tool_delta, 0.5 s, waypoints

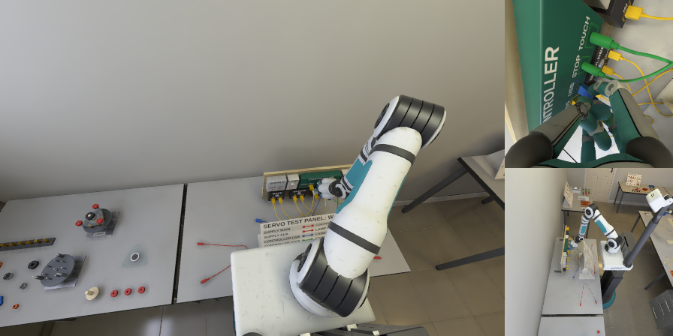R 352 895 531, -9 86 51, -52 39 -76, 22, tips 0 32 88, 12 -5 144, -6 -8 127, -10 10 145, 18 4 104. Base. Camera 1875, 0 80 60, 100 0 0

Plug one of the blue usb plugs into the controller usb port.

R498496502500500500499t500496512i483507488m494491485r513486488l502502489 B500500500
